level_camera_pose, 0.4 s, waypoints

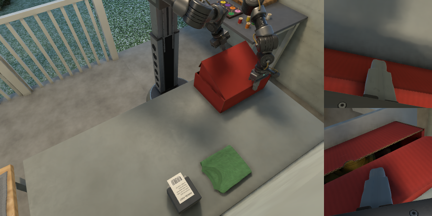R 359 797 999, 44 90 -4, 80 -37 46, 0. L 520 888 755, 4 98 -18, -85 -6 -52, 0. Base. Camera 1777, -4 82 58, 100 5 0
R590699500544590496580463546000 L630722439504598482415494448000 B500500500

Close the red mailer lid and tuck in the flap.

R590702499544590496581463546003 L630722439504598483415494448000
